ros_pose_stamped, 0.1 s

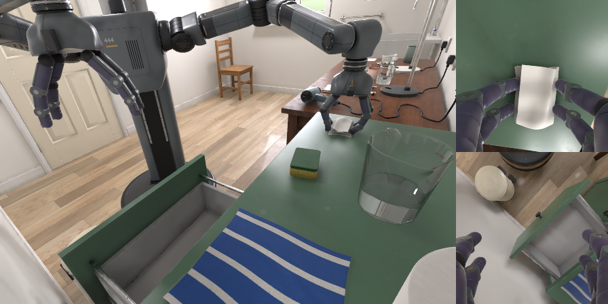R 677 38 1009, 0 0 -100, 0 100 0, 151, tips 22 -87 176, 22 87 176, -22 87 176, -22 -87 176. L 556 722 819, 0 2 -100, -59 -81 -1, 52, tips 22 44 177, 22 -27 177, -22 -38 176, -22 44 177. Camera 1178 256 1160, -85 10 -52, 16 98 -8
right_pose: {position: {x: 0.6767, y: 0.0376, z: 1.0088}, orientation: {x: 0.000, y: 1.000, z: 0.001, w: 0.000}}
right_gripper: {position: 0.1513}
right_thumb: {thumb_x: 0.0221, thumb_y: -0.0874, thumb_z: 0.1760}
right_index: {index_x: 0.0221, index_y: 0.0872, index_z: 0.1761}
right_middle: {middle_x: -0.0221, middle_y: 0.0872, middle_z: 0.1761}
right_ring: {ring_x: -0.0221, ring_y: -0.0872, ring_z: 0.1761}
left_pose: {position: {x: 0.5556, y: 0.7220, z: 0.8189}, orientation: {x: -0.950, y: 0.312, z: 0.006, w: 0.009}}
left_gripper: {position: 0.0522}
left_thumb: {thumb_x: 0.0221, thumb_y: 0.0441, thumb_z: 0.1769}
left_index: {index_x: 0.0221, index_y: -0.0273, index_z: 0.1768}
left_middle: {middle_x: -0.0221, middle_y: -0.0378, middle_z: 0.1763}
left_ring: {ring_x: -0.0221, ring_y: 0.0439, ring_z: 0.1766}

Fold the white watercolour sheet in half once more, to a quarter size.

right_pose: {position: {x: 0.6778, y: 0.0388, z: 1.0081}, orientation: {x: 0.000, y: 1.000, z: 0.000, w: 0.000}}
left_pose: {position: {x: 0.5564, y: 0.7241, z: 0.8141}, orientation: {x: -0.951, y: 0.310, z: 0.007, w: 0.014}}
left_gripper: {position: 0.0666}
left_thumb: {thumb_x: 0.0221, thumb_y: 0.0412, thumb_z: 0.1759}
left_index: {index_x: 0.0221, index_y: -0.0470, index_z: 0.1747}
left_middle: {middle_x: -0.0221, middle_y: -0.0432, middle_z: 0.1753}
left_ring: {ring_x: -0.0221, ring_y: 0.0410, ring_z: 0.1756}
